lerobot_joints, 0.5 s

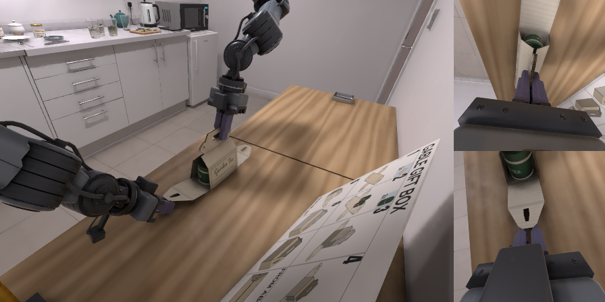R joints 13 56 -74 92 -21 7 14, 253 -185 23, 8 68 -73, 99 -12 0, 12. L joints 41 30 -83 108 -64 -38 53, 278 27 128, -3 -27 -96, 99 -12 0, 8. Torso joints 678. Base. Camera 552 -460 451, -38 74 -56, 87 49 6
{"right_j1.pos": 13.4, "right_j2.pos": 55.5, "right_j3.pos": -74.0, "right_j4.pos": 91.8, "right_j5.pos": -21.3, "right_j6.pos": 6.6, "right_j7.pos": 13.9, "right_grip.pos": 13, "left_j1.pos": 40.6, "left_j2.pos": 30.1, "left_j3.pos": -83.4, "left_j4.pos": 107.7, "left_j5.pos": -64.5, "left_j6.pos": -38.1, "left_j7.pos": 53.0, "left_grip.pos": 9, "t1.pos": 678.4, "forward.pos": 0.0, "left.pos": 0.0, "turn_left.pos": 0.0}

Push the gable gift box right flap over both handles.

{"right_j1.pos": 13.3, "right_j2.pos": 55.6, "right_j3.pos": -74.0, "right_j4.pos": 92.0, "right_j5.pos": -21.3, "right_j6.pos": 6.5, "right_j7.pos": 13.9, "right_grip.pos": 13, "left_j1.pos": 39.6, "left_j2.pos": 29.1, "left_j3.pos": -84.3, "left_j4.pos": 104.7, "left_j5.pos": -62.3, "left_j6.pos": -38.4, "left_j7.pos": 50.4, "left_grip.pos": 5, "t1.pos": 677.8, "forward.pos": 0.0, "left.pos": -0.1, "turn_left.pos": 0.0}
